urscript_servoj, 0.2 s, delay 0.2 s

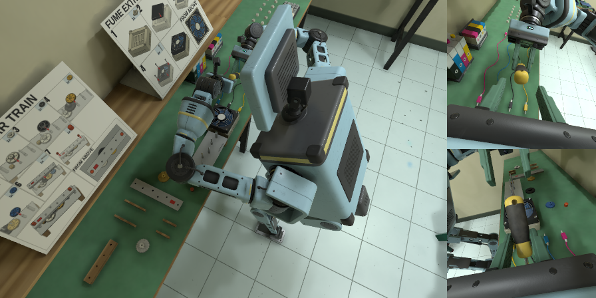R joints 99 75 -55 111 139 -69 -61, 456 -243 963, 0 87 -49, 100 1 1, 30. L joints 130 17 -77 101 103 -49 -5, 455 -146 1028, 0 -82 -57, -100 1 0, 55. Torso joints 297. Base. Camera 119 595 1892, 21 -43 -88, -90 -43 0
servoj([1.7273, 1.3009, -0.9516, 1.9321, 2.4201, -1.2011, -1.0627]) # right
rq_move(184) # right
servoj([2.2673, 0.2920, -1.3385, 1.7669, 1.7987, -0.8507, -0.0932]) # left
rq_move(128) # left
set_torso([0.297])
set_base([0.000, 0.000, 0.0000])

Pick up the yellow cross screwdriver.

servoj([1.7274, 1.3025, -0.9513, 1.9332, 2.4201, -1.2003, -1.0607]) # right
rq_move(255) # right
servoj([2.2648, 0.2871, -1.3477, 1.7747, 1.7764, -0.8330, -0.0741]) # left
set_base([0.000, 0.000, -0.0001])
